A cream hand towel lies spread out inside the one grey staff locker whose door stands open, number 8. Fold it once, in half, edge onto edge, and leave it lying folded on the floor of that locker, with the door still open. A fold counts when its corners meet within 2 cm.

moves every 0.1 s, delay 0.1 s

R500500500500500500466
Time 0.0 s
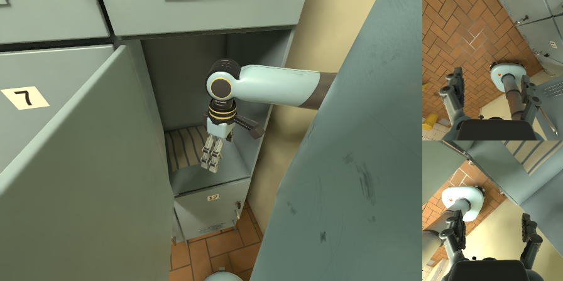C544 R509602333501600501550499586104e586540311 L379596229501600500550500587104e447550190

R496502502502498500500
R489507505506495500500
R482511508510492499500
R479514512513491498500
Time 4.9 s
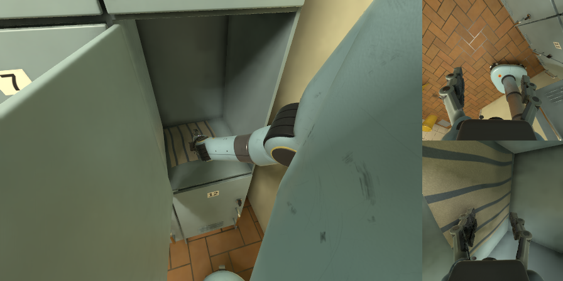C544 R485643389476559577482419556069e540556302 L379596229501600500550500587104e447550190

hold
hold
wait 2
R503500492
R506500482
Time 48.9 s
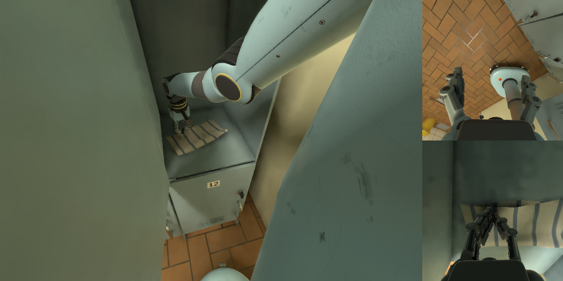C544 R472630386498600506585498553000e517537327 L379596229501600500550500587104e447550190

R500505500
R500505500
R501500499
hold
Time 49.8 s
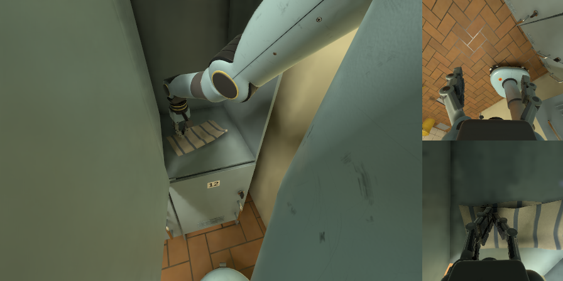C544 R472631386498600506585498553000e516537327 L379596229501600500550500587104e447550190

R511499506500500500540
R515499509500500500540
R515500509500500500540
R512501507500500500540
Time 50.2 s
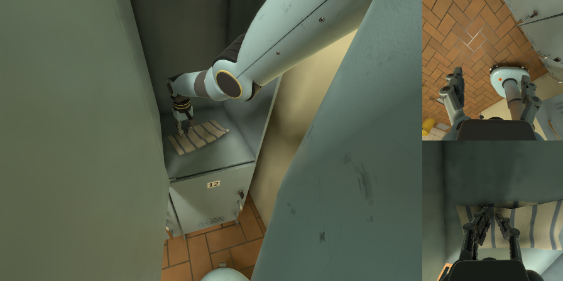C544 R475631389498600506585498552019e518537328 L379596229501600500550500587104e447550190

R510502506500500500540
R509502505500500500540
R508502505501500500532
R506501504
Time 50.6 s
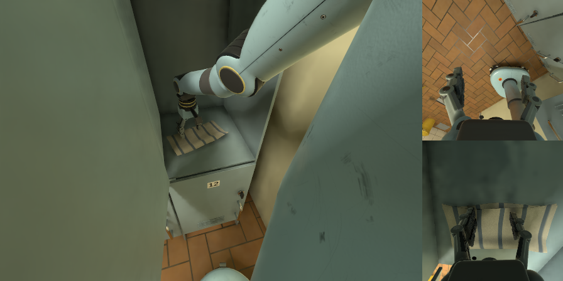C544 R480631391498600505585499553075e519536330 L379596229501600500550500587104e447550190

hold
R501499500500500500500
hold
hold
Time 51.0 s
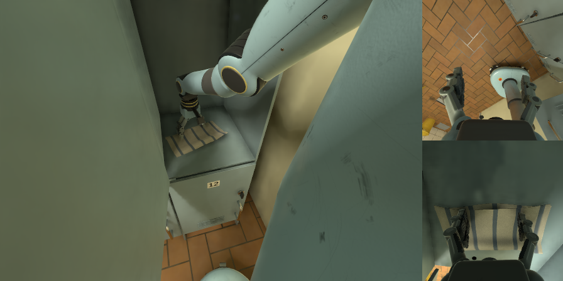C544 R481632392498600506585498553092e520536330 L379596229501600500550500587104e447550190

R501486500501500501500
R501473497502500502500
R503467486503500502500
R504467475503500503500
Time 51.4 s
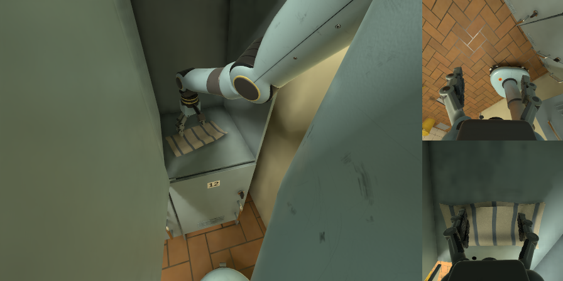C544 R482626392497600508585498552092e528540328 L379596229501600500550500587104e447550190

R505468466503500503500
R506470459502500504500
R507472455502500504500
R508474453503500503500
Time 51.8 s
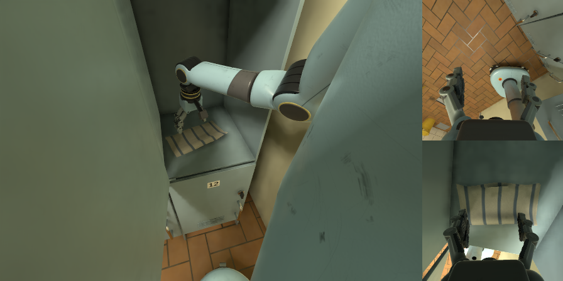C544 R484612379493599514585499552092e549546321 L379596229501600500550500587104e447550190

R508476453503500503500
R508478452503500503500
R509479451504499503500
R510480451504500503500
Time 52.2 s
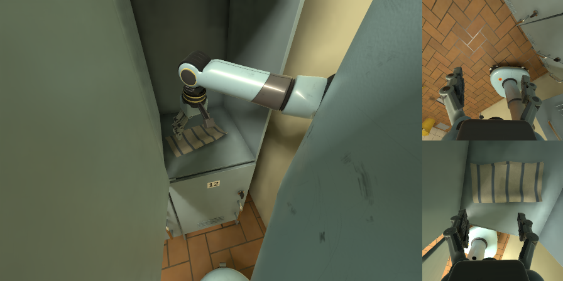C544 R487601360488597520585500552092e566547314 L379596229501600500550500587104e447550190

R509482453504500503500
R509484456504500503500
R508487463503500502500
R506490471502500501500
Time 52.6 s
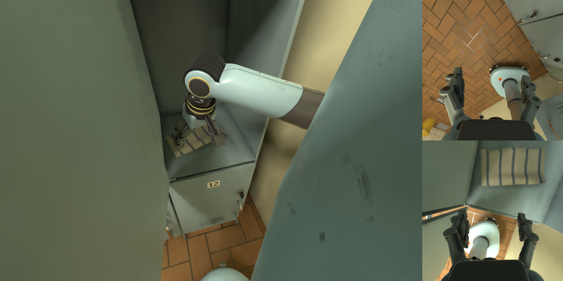C544 R491594340483595527585500552092e576549301 L379596229501600500550500587104e447550190

R503495483
R501498493500500500500
hold
R500500500
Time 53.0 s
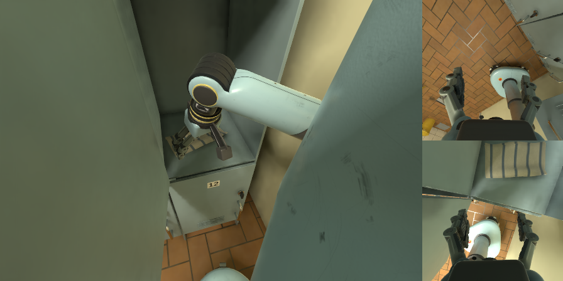C544 R492591332482594529585500552092e577551291 L379596229501600500550500587104e447550190

hold
hold
hold
hold
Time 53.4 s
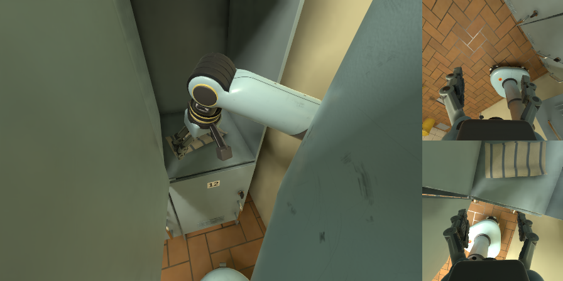C544 R492591332482594529585500552092e577551291 L379596229501600500550500587104e447550190

hold
hold
hold
hold
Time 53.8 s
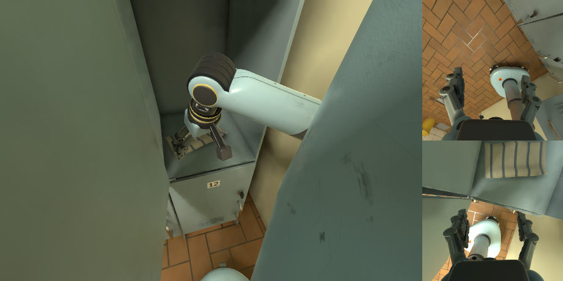C544 R492591332482594529585500552092e577551291 L379596229501600500550500587104e447550190

done
